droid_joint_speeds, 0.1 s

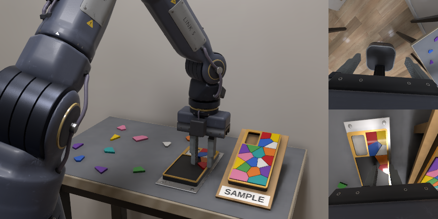R joints 32 28 -42 104 19 36 -34, 229 -566 30, 0 0 -100, -72 -69 0, 28. L joints -39 35 -5 82 -14 75 39, 446 -7 251, 0 0 -100, 0 -100 0, 110. Torso joints 505. Base. Camera -485 -191 437, 88 -35 -33, -37 -93 0

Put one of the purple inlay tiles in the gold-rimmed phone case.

[-0.05, -0.05, -0.04, 0.00, -0.04, 0.04, 0.03, 0.75, 0.00, 0.00, 0.00, 0.00, 0.00, 0.00, 0.00, 0.00, 0.000, 0.000, 0.000, 0.00]
